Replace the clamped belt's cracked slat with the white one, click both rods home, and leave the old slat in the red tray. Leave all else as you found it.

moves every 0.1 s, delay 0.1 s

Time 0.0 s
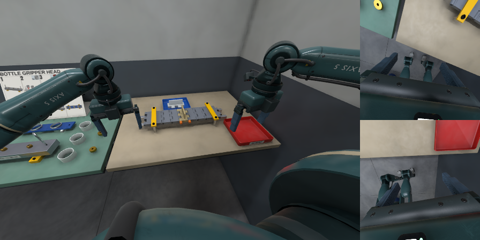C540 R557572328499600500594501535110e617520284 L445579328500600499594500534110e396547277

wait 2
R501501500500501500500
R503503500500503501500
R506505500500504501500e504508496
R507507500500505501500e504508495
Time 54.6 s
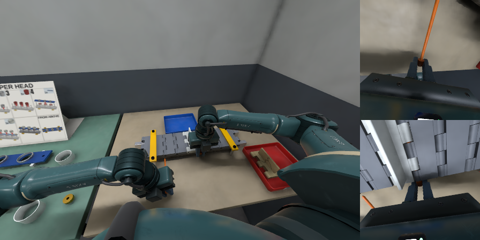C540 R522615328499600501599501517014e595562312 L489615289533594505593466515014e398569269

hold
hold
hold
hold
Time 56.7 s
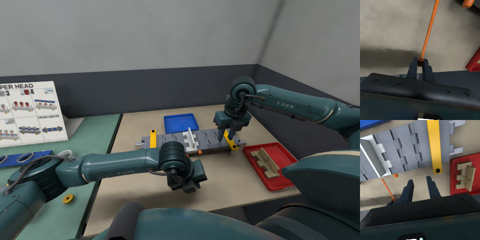C540 R546593331499600500599501517034e613547299 L513615294533594504593466515014e422570282

L501500500
hold
hold
hold
L500499503
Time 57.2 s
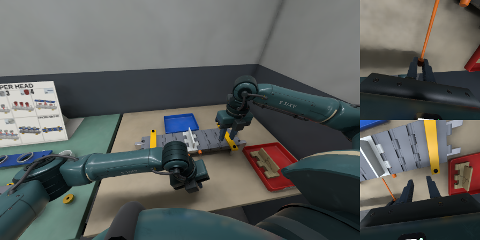C540 R547593331499600500599501517034e613547299 L514615294533594505593466515014e422570282

L499499505
L499500506
L499500506
L500500506
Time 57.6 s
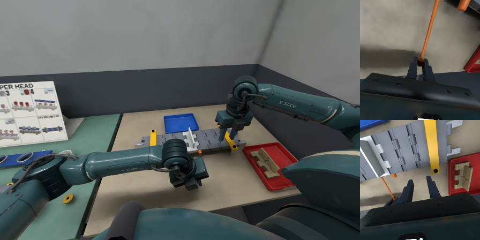C540 R547593331499600500599501517034e613547299 L514615296533594505593466515014e422570282

L500500506
L499500506
L499499506
L499499506
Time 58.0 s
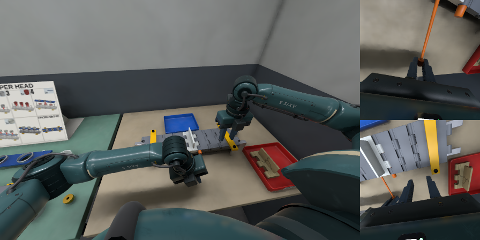C540 R547593331499600500599501517034e613547299 L514615299533594504593466515014e422570282

L499500505
L499500506
L499500506
L499500506
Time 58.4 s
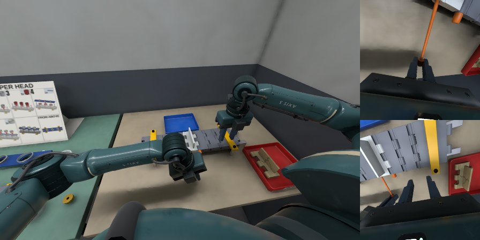C540 R547593331499600500599501517034e613547299 L513615301534594505593466515014e422569283

L499500505
L499500505
L499500506
L499500506
